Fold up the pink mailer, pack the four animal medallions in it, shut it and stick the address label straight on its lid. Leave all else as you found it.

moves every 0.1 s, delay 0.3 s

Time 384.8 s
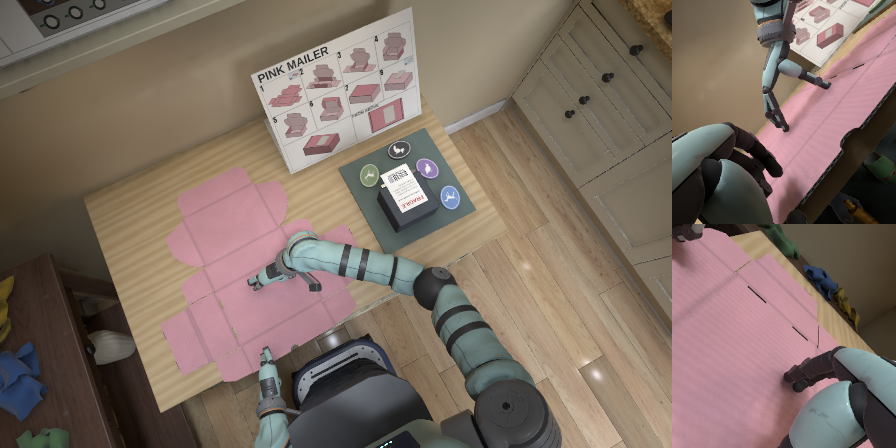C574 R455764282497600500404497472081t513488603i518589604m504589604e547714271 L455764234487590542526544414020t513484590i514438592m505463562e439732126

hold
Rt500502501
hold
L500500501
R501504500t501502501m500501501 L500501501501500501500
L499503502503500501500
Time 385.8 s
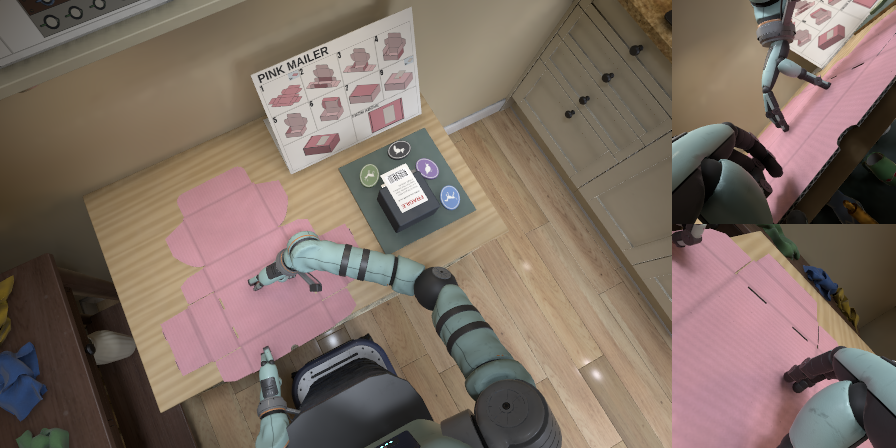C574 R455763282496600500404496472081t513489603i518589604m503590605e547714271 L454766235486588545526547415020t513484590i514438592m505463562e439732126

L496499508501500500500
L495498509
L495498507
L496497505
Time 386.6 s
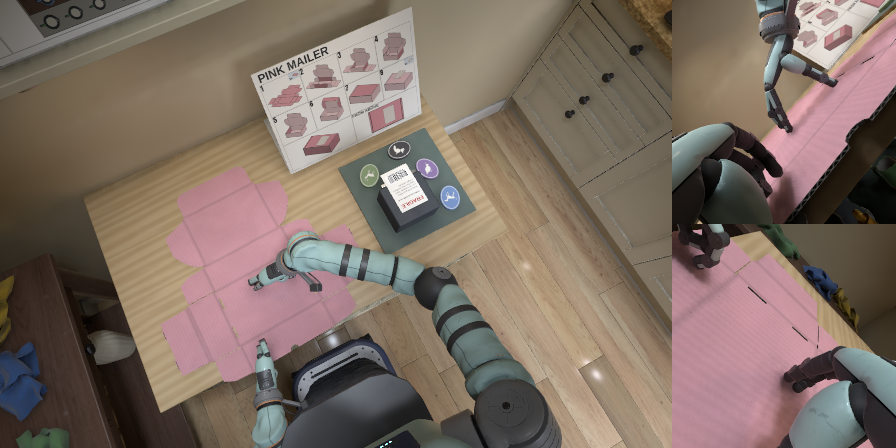C574 R455763282496600500404496472081t513489603i518589604m504590605e547714271 L451767239485586548525550417021t513484590i514438592m505463562e438733129

L498489503496500499500
Rm500500501 L498488504495500499500
R501504500 L497487505494500498500
L497486507494500498500t500498499
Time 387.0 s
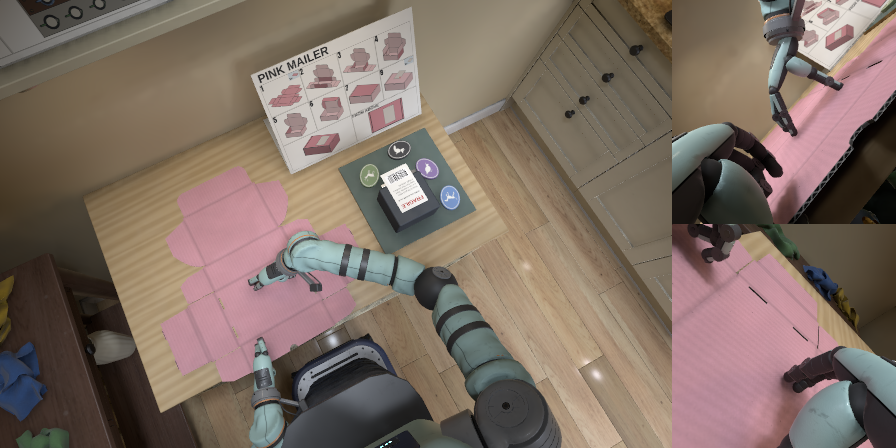C574 R455763282496600500404497472081t513489603i518589604m503590605e547714271 L451763240486588546526548416021t514485591i514438592m505463562e437734130

L496486508493500498500e493504517
R502505500m501500500 L497488507494500498500t500497499e494503515
Rt502502501 Le497502508
R502504500m502500500
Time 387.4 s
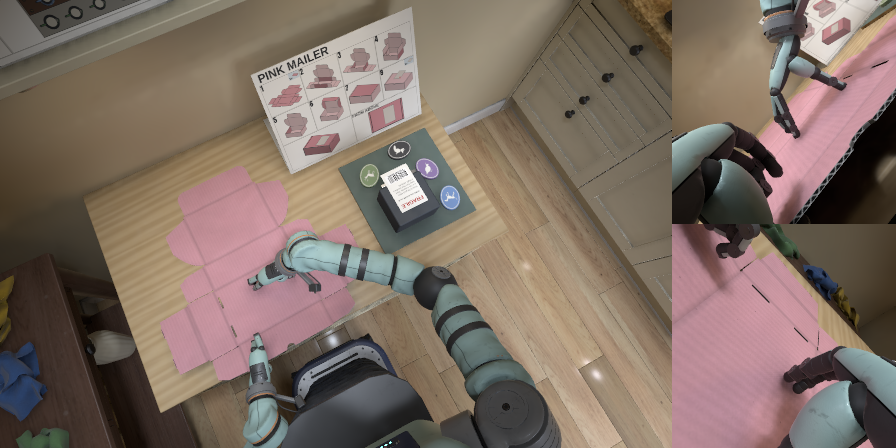C574 R455763282497600500404497472081t512489603i518589604m502590606e547714271 L449759242488592538527540412022t514485591i514438592m505463562e435735135

Rm502500500 Lt500496498
hold
R502506500 Lt500495498
R502508500m502499500
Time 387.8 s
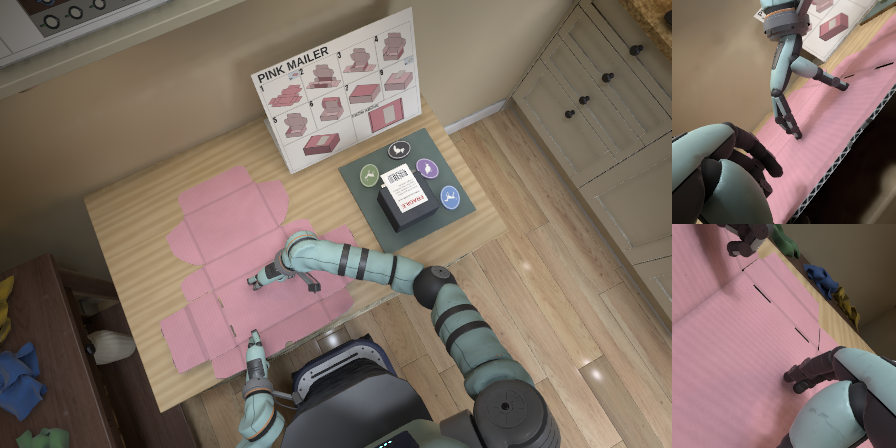C574 R454763282497600500404498472081t513489603i518589604m502590606e547714272 L449757243489593535527536411022t514486591i514438592m505463562e433735138

R503509500t502503501
R503510500
Lt501495498
hold
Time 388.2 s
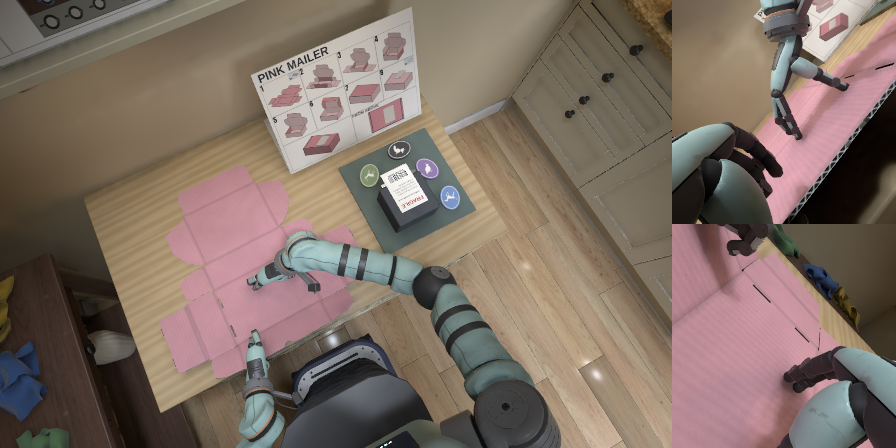C574 R454763282497600500404497472081t513489603i518589604m503590605e546714272 L449757243489593535527536411021t513485591i514438592m505463562e433735138

hold
hold
R502508499m501498501
Rt501504501
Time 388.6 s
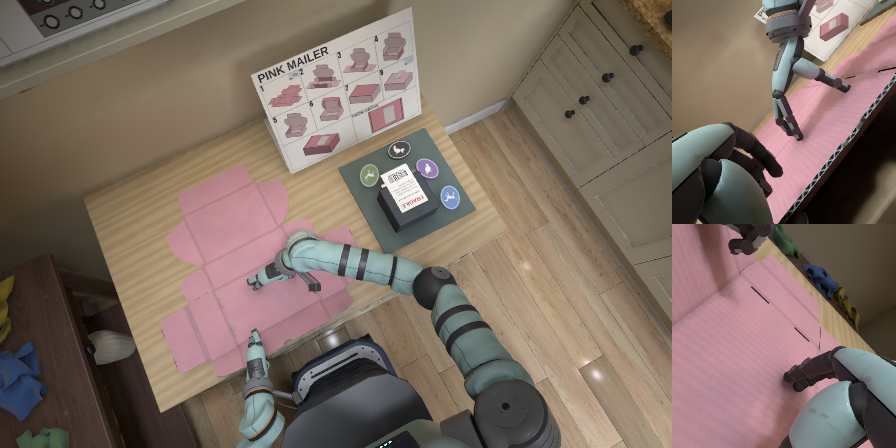C574 R454763282497600500404497472081t513489603i518589604m504591605e546714271 L449757243489593535527536411021t514484590i514438592m505463562e433735138

hold
hold
Rm501498502 Lt500497499
R503509500
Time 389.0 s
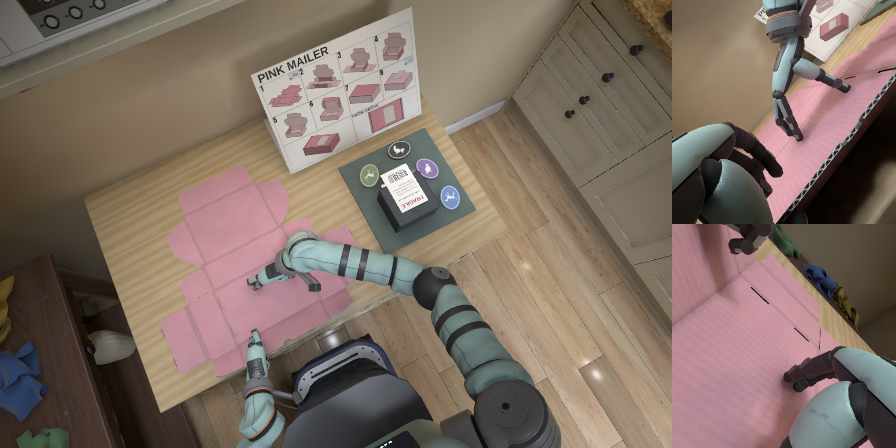C574 R454763282497600500404497472081t513489603i518589604m504590605e546714271 L449757243489593535527536411020t514483590i514438592m505463562e433735138

Rt501505502
Lt500497499
hold
R502509500t501505501m502497501
L498496503
